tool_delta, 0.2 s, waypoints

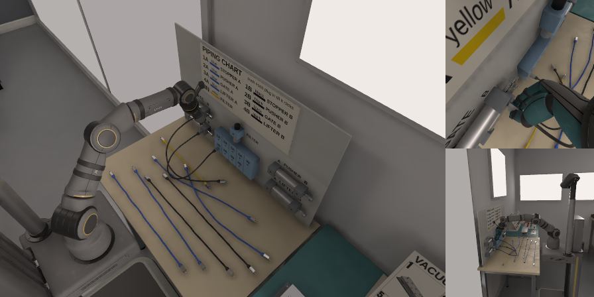R -98 865 933, -16 66 73, 52 69 -51, 7, tips 13 30 104, 18 50 105, 4 48 105. Base. Camera 1058, 0 75 66, 100 -1 0

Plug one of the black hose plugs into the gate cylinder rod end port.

R507499502501501500493t505531483i498476488m500488494 B500500500
